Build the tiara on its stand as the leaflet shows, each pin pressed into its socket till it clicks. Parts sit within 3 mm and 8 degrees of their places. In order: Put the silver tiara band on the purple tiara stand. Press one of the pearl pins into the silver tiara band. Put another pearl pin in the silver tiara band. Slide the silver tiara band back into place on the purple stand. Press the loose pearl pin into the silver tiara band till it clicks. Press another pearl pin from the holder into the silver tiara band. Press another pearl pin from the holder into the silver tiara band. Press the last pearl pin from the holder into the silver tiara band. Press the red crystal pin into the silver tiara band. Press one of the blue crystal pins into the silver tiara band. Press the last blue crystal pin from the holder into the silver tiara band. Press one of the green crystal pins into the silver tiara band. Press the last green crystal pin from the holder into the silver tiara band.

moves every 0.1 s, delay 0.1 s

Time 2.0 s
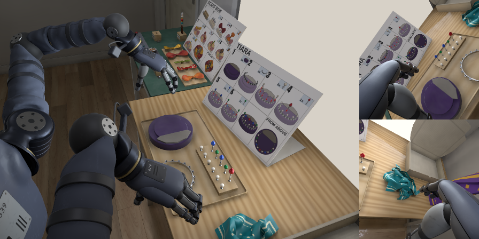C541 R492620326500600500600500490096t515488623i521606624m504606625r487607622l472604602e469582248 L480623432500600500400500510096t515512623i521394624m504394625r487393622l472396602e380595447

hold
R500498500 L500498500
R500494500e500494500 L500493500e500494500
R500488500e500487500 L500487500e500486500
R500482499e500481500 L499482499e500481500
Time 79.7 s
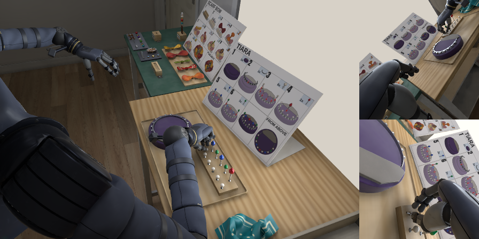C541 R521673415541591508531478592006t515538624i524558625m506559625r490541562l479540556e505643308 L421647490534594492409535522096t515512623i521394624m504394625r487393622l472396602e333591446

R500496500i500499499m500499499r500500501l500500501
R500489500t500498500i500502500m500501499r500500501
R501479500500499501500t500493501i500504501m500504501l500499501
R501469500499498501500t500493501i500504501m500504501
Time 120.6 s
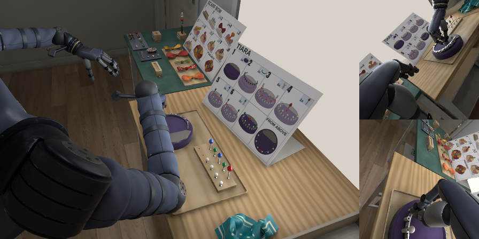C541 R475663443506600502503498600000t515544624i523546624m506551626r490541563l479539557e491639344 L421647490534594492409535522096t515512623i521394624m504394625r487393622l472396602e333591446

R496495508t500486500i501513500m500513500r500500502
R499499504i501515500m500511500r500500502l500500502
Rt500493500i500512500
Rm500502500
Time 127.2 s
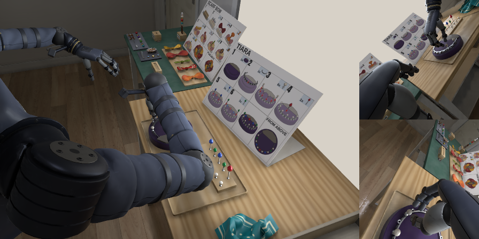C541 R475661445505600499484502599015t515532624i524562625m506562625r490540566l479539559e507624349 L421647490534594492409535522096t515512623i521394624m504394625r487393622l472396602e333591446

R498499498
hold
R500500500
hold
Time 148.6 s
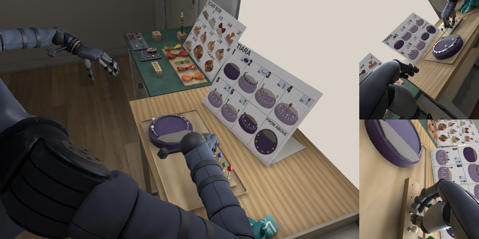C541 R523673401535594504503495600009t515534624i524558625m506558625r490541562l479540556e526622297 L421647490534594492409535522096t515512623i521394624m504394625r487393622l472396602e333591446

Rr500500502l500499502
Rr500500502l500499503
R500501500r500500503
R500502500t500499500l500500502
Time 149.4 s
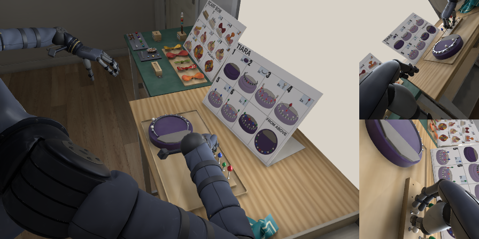C541 R523673401535594504503495600014t515532624i524561625m506561625r490540566l479539559e526623297 L421647490534594492409535522096t515512623i521394624m504394625r487393622l472396602e333591446

Rt500505500m500495500
Rt500503499i499498499m500498499
Rt500506498i499498499m500498498r500500497l500500498
Rl501500497
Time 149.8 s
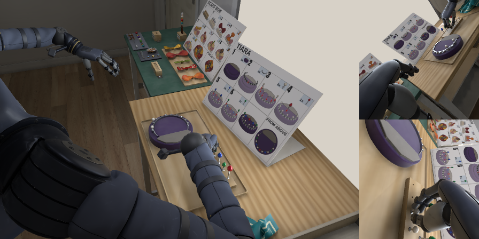C541 R523673401535594504503495600006t515536624i524557625m506557625r490540566l479539559e526623297 L421647490534594492409535522096t515512623i521394624m504394625r487393622l472396602e333591446

Ri500497499m500497499r500500497
Rr500500497l501500498
Rr500500497l500500498
R501499500
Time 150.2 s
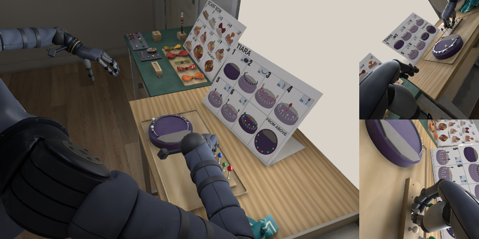C541 R523673401535594504503495600005t515537624i524556625m507557625r490540562l479539556e526623297 L421647490534594492409535522096t515512623i521394624m504394625r487393622l472396602e333591446

R500493500
R498486503t501505499r500501499l500501499
R489482514500500501500
R478482526
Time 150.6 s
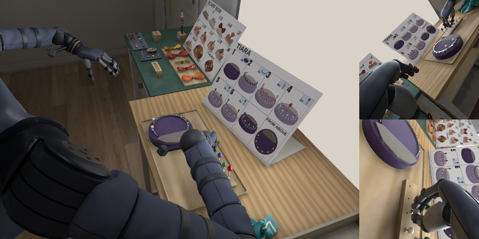C541 R522669402535594504503495600005t515537624i524556625m507557625r490541560l479540554e527622297 L421647490534594492409535522096t515512623i521394624m504394625r487393622l472396602e333591446

R470484535e493508542
R466487540500500500500
R465490542501500500500
R465492543
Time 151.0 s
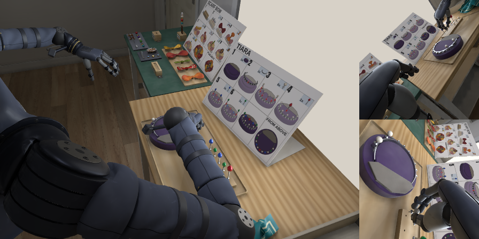C541 R509663418534594504503495600004t515537624i524556625m507557625r490541560l479540554e524625314 L421647490533594492409534522096t515512623i521394624m504394625r487393622l472396602e333591446

R465493543501500500500
R465494543
R465496542e475498545
R466498540501500500500
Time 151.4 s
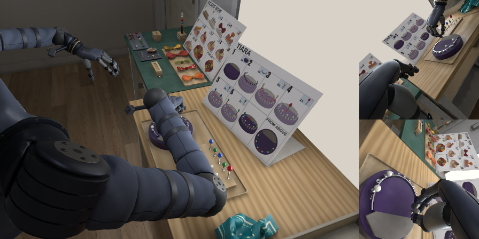C541 R494660437534594505503494600004t515537624i524556625m507557625r490541560l479540554e513628336 L421647490533594492409534522096t515512623i521394624m504394625r487393622l472396602e333591446

R470500535502500501500
R476501529
R483503519
R490504511
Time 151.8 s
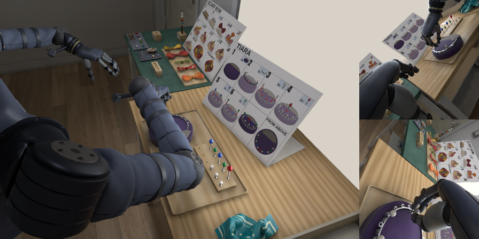C541 R482661452533594506503493600004t515537624i524556625m507557625r490541560l479540554e502627352 L421647490534594492409535522096t515512623i521394624m504394625r487393622l472396602e333591446

R496505505
R499504501
hold
R501501499
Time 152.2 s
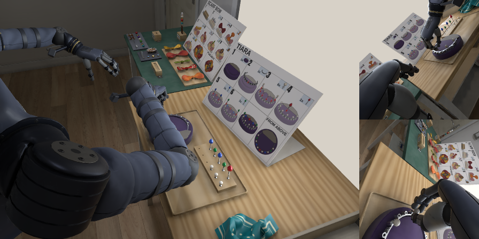C541 R480662454533594506503492600004t515537624i524556625m507557625r490541560l479540554e499627354 L421647490534594492409535522096t515512623i521394624m504394625r487393622l472396602e333591446

R500501500
hold
hold
hold
R500502499499499500500
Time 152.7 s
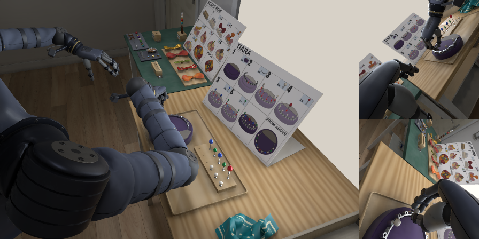C541 R480663454533594506503492600004t515537624i524556625m507557625r490541560l479540554e499627354 L421647490534594492409535522096t515512623i521394624m504394625r487393622l472396602e333591446

R500504500498499499500
R501504501
R501504501
R501504501
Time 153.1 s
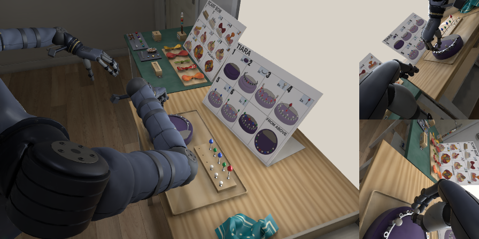C541 R481664454534594505502494600004t515537624i524556625m507557625r490541560l479540554e499627355 L421647490534594492409535522096t515512623i521394624m504394625r487393622l472396602e333591446

R501503500
hold
hold
R500501500
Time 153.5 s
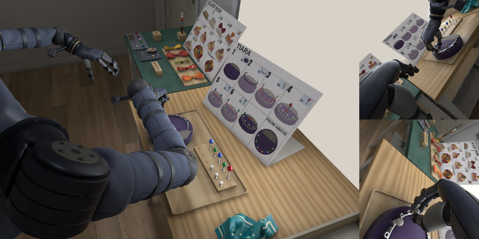C541 R481665454534594505502494600004t515537624i524556625m507557625r490541560l479540554e498627354 L421647490534594492409535522096t515512623i521394624m504394625r487393622l472396602e333591446

hold
R500501500
R500502500
Rt500504499i499499500m500498500
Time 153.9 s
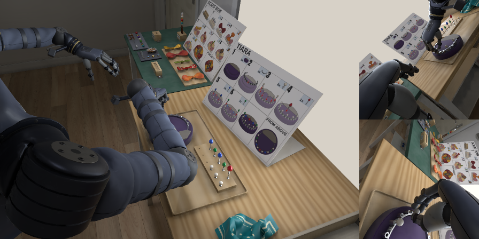C541 R481665454534594505502494600004t515537624i524556625m507557625r490541560l479540554e498627354 L421647490534594492409535522096t515512623i521394624m504394625r487393622l472396602e333591446

Rt500501500i500499500m500499500
R501500500499500501500t500499500i500501500m500501500
R501497501499500505500t500498500i500502500m500502500
R501493503498500510500t500497500i500504500m500504500
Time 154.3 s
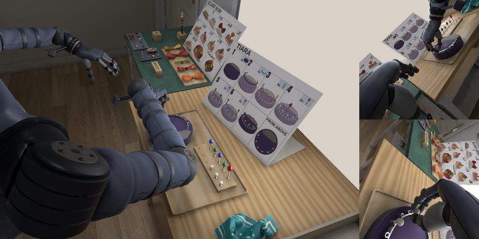C541 R481665454532595504502495600006t515536624i524557625m507558625r490541560l479540554e498627355 L421647490534594492409535522096t515512623i521394624m504394625r487393622l472396602e333591446

R502491506498500513500t500497500i500504500m500504500
R502491508498500514500t500497500r500500502l500500501
R503493509498500513500r500499503l500500502
R504495509498500512500i500501500r500498503l500500503
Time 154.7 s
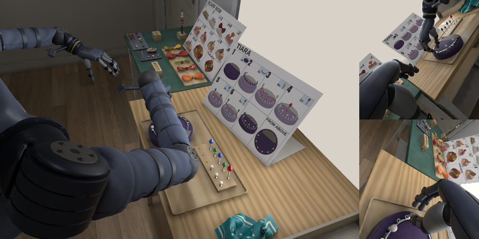C541 R481662457514599501503498600014t515532624i524561625m507562625r490541561l479540555e499625356 L421647490534594492409535522096t515512623i521394624m504394625r487393622l472396602e333591446

R503498506498500507500t500499500r500499503
hold
R501499500500500500500r500500502l500500502
Rr500500502l500499502
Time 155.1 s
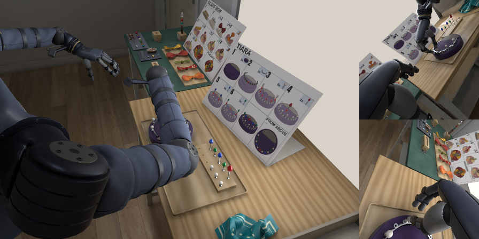C541 R481662459505600499503501600015t515531624i524562625m507562625r490540564l479540557e499623358 L421647490534594492409535522096t515512623i521394624m504394625r487393622l472396602e333591446

hold
R500501500l500499501
R499501501
R499502500
R500502498
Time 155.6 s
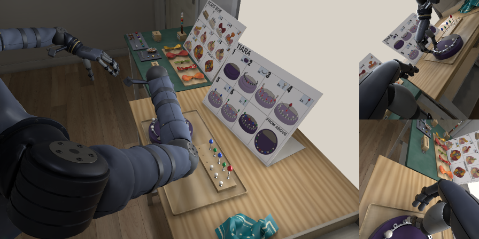C541 R481662459505600499503501600015t515531624i524562625m507562625r490540566l479539559e499623358 L421647490534594492409535522096t515512623i521394624m504394625r487393622l472396602e333591446

R501503497
R501503497
R501505498
R501506499
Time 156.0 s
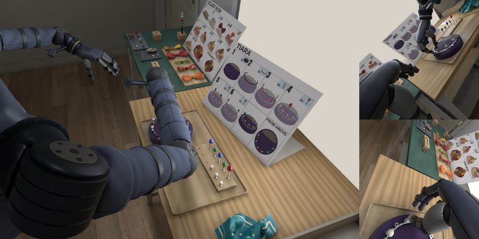C541 R481662458505600499503500600015t515532624i524562625m507562625r490540566l479539559e499624357 L421647490534594492409535522096t515512623i521394624m504394625r487393622l472396602e333591446

R501507499
R501509499t501498501
R501510499
R501511498t501497501
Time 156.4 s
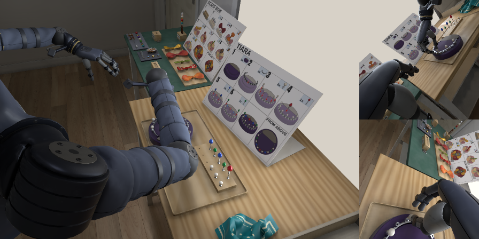C541 R481663458505600500503500600014t514533624i524562625m507562625r490540566l479539559e499624357 L421647490534594492409535522096t515512623i521394624m504394625r487393622l472396602e333591446

Rt501496501
Rt501495501
hold
Rt502495502
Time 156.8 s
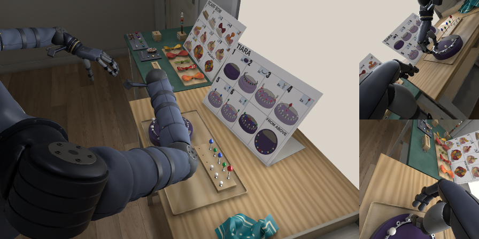C541 R481664458505600500503500600014t514533624i524562625m507562625r490540566l479539559e499624357 L421647490534594492409535522096t515512623i521394624m504394625r487393622l472396602e333591446

Rt502495502
R501507500
hold
hold
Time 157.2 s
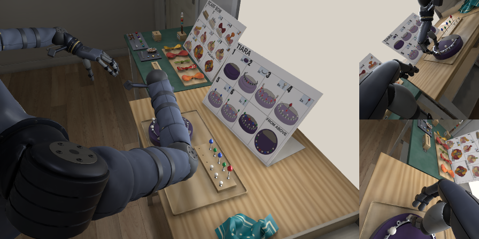C541 R482664458505600499503500600016t515531625i524562625m507562625r490540566l479539559e499624357 L421647490534594492409535522096t515512623i521394624m504394625r487393622l472396602e333591446

R500503500e503498499
R500496501
R500495502
R499497502t500501499
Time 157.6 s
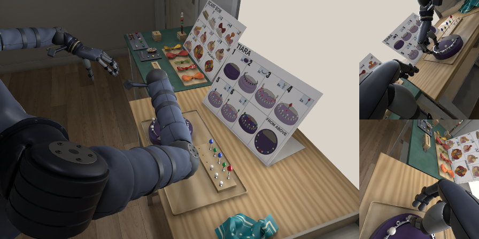C541 R482664458505600499503501600018t516529625i524562625m507562625r490540566l479539559e500623357 L421647490534594492409535522096t515512623i521394624m504394625r487393622l472396602e333591446

Rt499503499
R500500500
hold
hold
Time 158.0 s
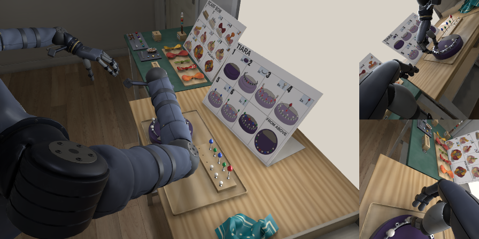C541 R481663458505600499503501600016t515530625i524562625m507562625r490540566l479539559e499623358 L421647490534594492409535522096t515512623i521394624m504394625r487393622l472396602e333591446

hold
R499501499
R499502499
R500503499
